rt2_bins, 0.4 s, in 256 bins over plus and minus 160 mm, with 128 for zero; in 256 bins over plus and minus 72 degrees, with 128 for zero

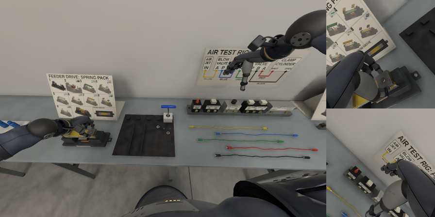R 468 -380 357, 0 0 -100, 100 0 0, 96, tips 15 -12 123, 21 106 124, 4 106 125, -13 107 122, -28 104 102. L 493 319 100, 0 -1 -100, -98 21 0, 20, tips 16 -21 124, 15 -69 125, 7 -44 63, -10 -42 56, -22 -42 51. Base. Camera 128 -14 621, 65 -12 -75, -18 -98 0

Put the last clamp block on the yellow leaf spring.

0 128 128 128 128 128 128 0 128 128 128 128 128 128 128 128 128 128 128 128 128 128 128 128 128 125 128 128 128 191 127 143 130 126 114 131 128 128 128 128 129 128 128 128 128 128 128 128
